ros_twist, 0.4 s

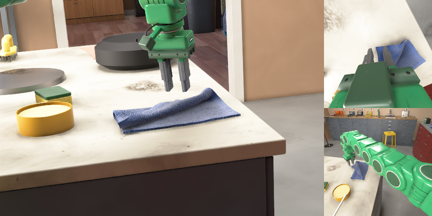R 616 717 791, 10 13 -99, 85 -53 2, 31. Camera 406 -462 1083, 14 95 -28, 98 -16 -7

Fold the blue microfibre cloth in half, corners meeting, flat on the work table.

twist: {linear: {x: 0.003, y: -0.003, z: -0.053}, angular: {x: 0.01, y: 0.01, z: -0.01}}
gripper: {position: 0.019}
